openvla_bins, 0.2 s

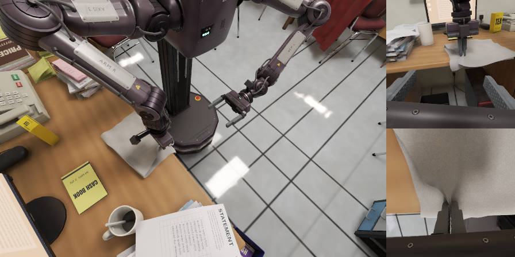R -130 64 742, -6 47 88, -66 -68 32, 2. L 109 -56 746, -82 55 -16, -55 -66 51, 110. Camera 712, 6 -48 -88

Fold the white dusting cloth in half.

129 124 117 128 128 128 0 128 128 128 128 128 128 255
